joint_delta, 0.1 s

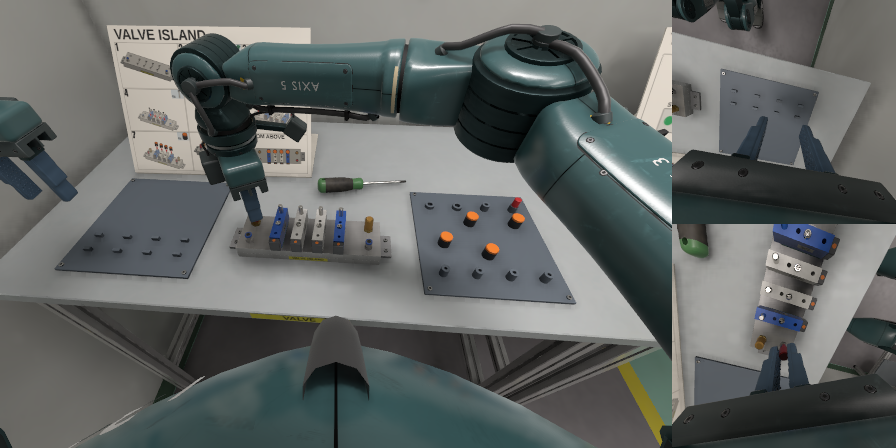R joints 98 -11 -95 66 -79 87 141, 436 134 95, -1 -1 -100, -90 -43 1, 11. L joints 120 75 -109 102 -81 98 -158, 415 410 155, 1 0 -100, 7 100 0, 45. Torso joints 355. Base. Head 0 48. Camera 108 0 425, 67 0 -74, 0 -100 0

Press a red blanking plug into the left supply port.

R484463490465490485501489 B500500500
